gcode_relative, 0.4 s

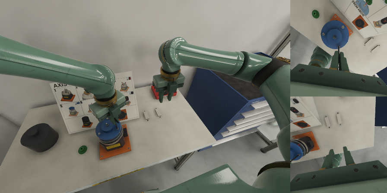R 416 -214 263, 0 0 -100, -3 -100 0, 30. L 396 17 231, 0 0 -100, 45 -89 0, 4. Base. Camera 120 -25 628, 66 -21 -72, -31 -95 0

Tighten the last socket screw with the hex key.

T2 G91 G1 X0.8 Y0.0 Z0.4 A0.2 B-0.2 C-47.5 S0.0
